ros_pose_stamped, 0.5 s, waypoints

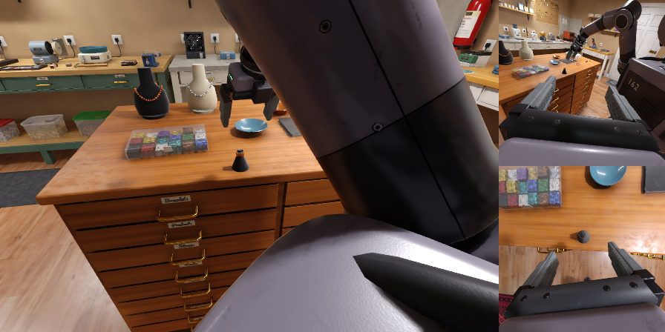R 411 -479 171, 37 -22 -90, -53 -85 0, 94. L 422 118 272, -16 -99 -7, -99 16 -2, 94. Camera 110 -72 369, 49 -68 -55, -81 -59 0
right_pose: {position: {x: 0.4112, y: -0.4787, z: 0.1714}, orientation: {x: 0.937, y: -0.271, z: 0.212, w: 0.059}}
right_gripper: {position: 0.0939}
left_pose: {position: {x: 0.4223, y: 0.1177, z: 0.2719}, orientation: {x: 0.470, y: -0.560, z: 0.447, w: 0.515}}
left_gripper: {position: 0.0940}

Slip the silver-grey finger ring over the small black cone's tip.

right_pose: {position: {x: 0.4082, y: -0.4772, z: 0.1742}, orientation: {x: 0.938, y: -0.271, z: 0.210, w: 0.058}}
right_gripper: {position: 0.0940}
left_pose: {position: {x: 0.4224, y: 0.1175, z: 0.2719}, orientation: {x: 0.471, y: -0.560, z: 0.447, w: 0.515}}
